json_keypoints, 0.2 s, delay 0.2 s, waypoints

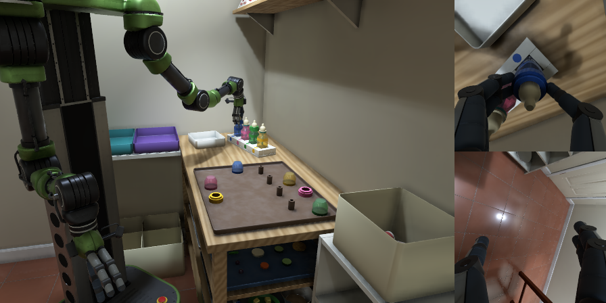R 471 -320 830, 66 -17 -73, 71 -18 68, 126, tips 0 -75 146, 12 74 147, -12 74 147. L 83 915 929, 0 0 -100, -17 99 0, 46, tips 0 32 145, 12 -32 147, -12 -31 147. Base. Camera 994 -642 1350, -51 80 -32, 84 54 0
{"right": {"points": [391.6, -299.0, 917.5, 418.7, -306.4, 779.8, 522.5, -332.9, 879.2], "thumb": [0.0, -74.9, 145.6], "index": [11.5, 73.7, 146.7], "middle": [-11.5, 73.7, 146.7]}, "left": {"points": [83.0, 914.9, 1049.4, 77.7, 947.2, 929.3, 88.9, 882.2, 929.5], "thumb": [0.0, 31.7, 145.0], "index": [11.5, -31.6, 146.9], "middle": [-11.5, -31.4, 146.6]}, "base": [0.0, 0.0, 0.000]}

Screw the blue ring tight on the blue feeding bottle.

{"right": {"points": [391.8, -299.7, 917.1, 418.8, -307.1, 779.5, 522.6, -333.7, 878.9], "index": [11.5, 73.6, 146.8], "middle": [-11.5, 73.6, 146.8]}, "left": {"points": [82.8, 914.6, 1050.0, 75.0, 946.9, 929.9, 91.1, 881.7, 930.1], "thumb": [0.0, 33.6, 145.0], "index": [11.5, -33.6, 146.9], "middle": [-11.5, -33.3, 146.6]}, "base": [0.1, 0.4, -0.001]}
